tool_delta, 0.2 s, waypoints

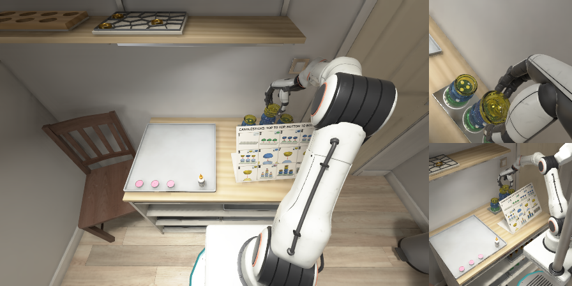R 317 582 726, 0 100 0, -37 0 93, 68, tips 21 22 176, 34 111 178, 9 111 178, -14 60 80, -31 59 72. Base. Head 0 50. Camera 828, 0 77 64, 100 0 0

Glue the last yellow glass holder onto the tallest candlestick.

R483518501500500484486t500513499i499494500m500494499r500500500l501499501 B500500500 E499500
